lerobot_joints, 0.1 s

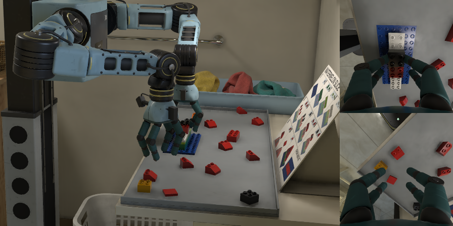R joints 36 87 -45 127 83 -84 -11, 361 -341 100, 0 0 -100, 64 77 1, 42, tips 18 -30 131, 19 29 131, -19 30 131, -19 -29 131. L joints 92 21 -107 108 -94 74 87, 382 16 66, 1 0 -100, 100 -1 1, 20, tips 18 18 130, 19 -18 130, -19 -36 131, -19 36 131. Torso joints 682. Base. Camera 552 -1675 559, -12 96 -26, 99 13 3
{"right_j1.pos": 35.7, "right_j2.pos": 87.4, "right_j3.pos": -44.7, "right_j4.pos": 127.0, "right_j5.pos": 82.8, "right_j6.pos": -83.8, "right_j7.pos": -11.0, "right_grip.pos": 38, "right_thumb_x.pos": 18.5, "right_thumb_y.pos": -29.5, "right_thumb_z.pos": 130.8, "right_index_x.pos": 18.6, "right_index_y.pos": 28.8, "right_index_z.pos": 130.7, "right_middle_x.pos": -18.6, "right_middle_y.pos": 29.6, "right_middle_z.pos": 131.0, "right_ring_x.pos": -18.6, "right_ring_y.pos": -29.1, "right_ring_z.pos": 131.3, "left_j1.pos": 91.8, "left_j2.pos": 20.8, "left_j3.pos": -106.5, "left_j4.pos": 108.1, "left_j5.pos": -94.3, "left_j6.pos": 74.4, "left_j7.pos": 87.1, "left_grip.pos": 18, "left_thumb_x.pos": 18.2, "left_thumb_y.pos": 17.9, "left_thumb_z.pos": 130.1, "left_index_x.pos": 18.6, "left_index_y.pos": -18.4, "left_index_z.pos": 129.9, "left_middle_x.pos": -18.6, "left_middle_y.pos": -36.5, "left_middle_z.pos": 131.2, "left_ring_x.pos": -18.6, "left_ring_y.pos": 36.5, "left_ring_z.pos": 131.2, "t1.pos": 682.3, "forward.pos": 0.0, "left.pos": 0.0, "turn_left.pos": 0.0}

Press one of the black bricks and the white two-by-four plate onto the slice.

{"right_j1.pos": 35.7, "right_j2.pos": 87.2, "right_j3.pos": -44.7, "right_j4.pos": 127.0, "right_j5.pos": 82.7, "right_j6.pos": -83.9, "right_j7.pos": -11.0, "right_grip.pos": 38, "right_thumb_x.pos": 18.4, "right_thumb_y.pos": -30.2, "right_thumb_z.pos": 130.7, "right_index_x.pos": 18.6, "right_index_y.pos": 29.6, "right_index_z.pos": 130.6, "right_middle_x.pos": -18.6, "right_middle_y.pos": 29.3, "right_middle_z.pos": 131.0, "right_ring_x.pos": -18.6, "right_ring_y.pos": -29.5, "right_ring_z.pos": 131.2, "left_j1.pos": 91.4, "left_j2.pos": 20.7, "left_j3.pos": -106.9, "left_j4.pos": 107.8, "left_j5.pos": -94.8, "left_j6.pos": 74.0, "left_j7.pos": 87.0, "left_grip.pos": 4, "left_thumb_x.pos": 18.4, "left_thumb_y.pos": -5.9, "left_thumb_z.pos": 119.5, "left_index_x.pos": 18.6, "left_index_y.pos": 20.2, "left_index_z.pos": 105.0, "left_middle_x.pos": -18.6, "left_middle_y.pos": -36.8, "left_middle_z.pos": 131.2, "left_ring_x.pos": -18.6, "left_ring_y.pos": 36.8, "left_ring_z.pos": 131.2, "t1.pos": 682.2, "forward.pos": -0.1, "left.pos": 0.0, "turn_left.pos": 0.0}
